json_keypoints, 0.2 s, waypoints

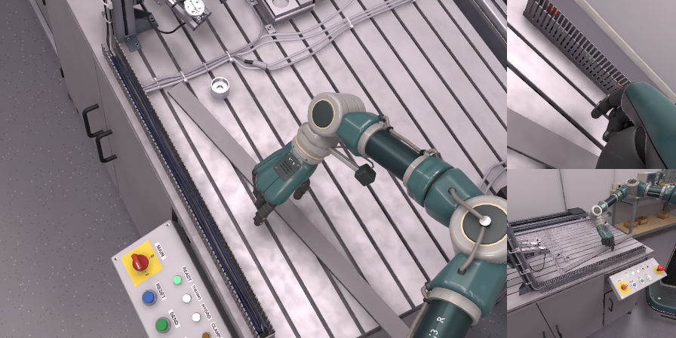R 269 -586 31, 1 0 -100, 59 81 1, 47, tips 15 5 123, 15 90 126, 6 44 74, -10 40 66, -21 39 60. Camera 215 21 1366, 8 -44 -89, -95 -29 6
{"arm": {"points": [268.3, -586.3, 150.6, 249.4, -613.2, 30.4, 288.9, -558.5, 30.9], "thumb": [15.3, 4.6, 122.7], "index": [15.1, 90.4, 125.9], "middle": [6.3, 43.7, 74.4], "ring": [-10.2, 40.0, 66.0], "little": [-21.2, 39.3, 59.8]}}

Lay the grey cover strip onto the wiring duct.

{"arm": {"points": [267.4, -588.6, 150.1, 252.3, -610.4, 30.1, 283.3, -566.6, 30.2], "thumb": [15.4, 15.5, 107.5], "index": [15.1, 81.7, 113.5], "middle": [5.9, 43.7, 74.7], "ring": [-10.3, 40.0, 65.8], "little": [-20.9, 39.4, 60.0]}}
